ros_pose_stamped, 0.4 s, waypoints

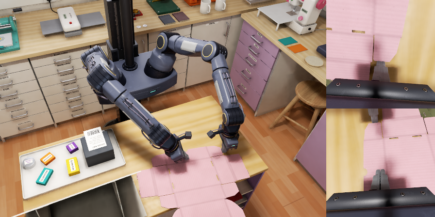R 633 31 18, 10 53 -84, 98 -19 0, 0. L 662 213 12, 1 1 -100, -98 19 -1, 0. Base. Camera 1210 -356 1051, -62 29 -73, 40 92 2
right_pose: {position: {x: 0.6325, y: 0.0313, z: 0.0179}, orientation: {x: -0.741, y: -0.609, z: -0.218, w: 0.180}}
right_gripper: {position: 0.0000}
left_pose: {position: {x: 0.6617, y: 0.2128, z: 0.0122}, orientation: {x: -0.635, y: 0.772, z: 0.002, w: 0.009}}
left_gripper: {position: 0.0000}
base: {forward: 0.0000, left: 0.0000, turn_left: 0.000}

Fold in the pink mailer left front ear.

right_pose: {position: {x: 0.6323, y: 0.0360, z: 0.0051}, orientation: {x: -0.741, y: -0.610, z: -0.216, w: 0.180}}
right_gripper: {position: 0.0050}
left_pose: {position: {x: 0.6594, y: 0.2022, z: 0.0277}, orientation: {x: -0.633, y: 0.774, z: -0.003, w: 0.002}}
left_gripper: {position: 0.0014}
